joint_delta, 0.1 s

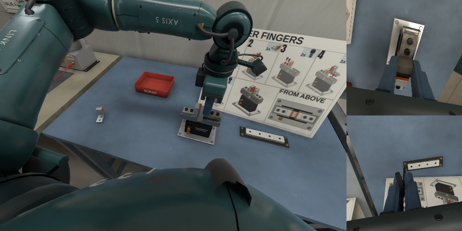R joints 116 62 -86 112 -67 110 -130, 372 -275 1107, 0 0 -100, -8 100 0, 5. L joints 107 17 -97 101 -75 85 -8, 399 8 986, 0 0 -100, -100 0 0, 21. Torso joints 356. Base. Head 17 50. Camera 103 23 1280, 62 19 -76, 29 -96 0

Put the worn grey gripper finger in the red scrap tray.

R500500500501500500500495 L511500510497513512499479
